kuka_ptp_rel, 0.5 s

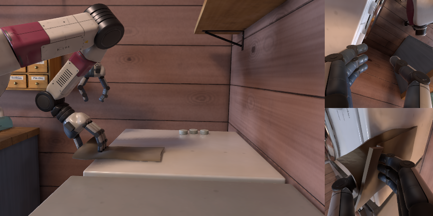R joints 126 6 48 131 -108 -91 169, 464 -165 19, 51 -51 -69, 49 -49 72, 5, tips 0 -20 143, 23 3 146, 0 3 146, -23 2 145. L joints 126 21 78 92 112 87 -132, 554 52 171, 0 0 -100, -94 35 0, 44, tips 0 32 145, 23 -30 146, 0 -30 146, -23 -31 146. Torso joints 154. Camera 47 -947 262, 66 74 -12, 75 -66 2

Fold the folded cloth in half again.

R: PTP_REL {A1 0.40, A2 0.41, A3 0.32, A4 0.20, A5 0.27, A6 0.25, A7 -0.36}
R: GRIP(0.0)
R: SET_thumb({thumb_x 0.0, thumb_y 9.2, thumb_z -3.8})
R: SET_index({index_x 0.0, index_y -7.4, index_z -2.1})
R: SET_middle({middle_x 0.0, middle_y -7.3, middle_z -2.0})
R: SET_ring({ring_x 0.0, ring_y -7.7, ring_z -3.1})
L: GRIP(45.3)
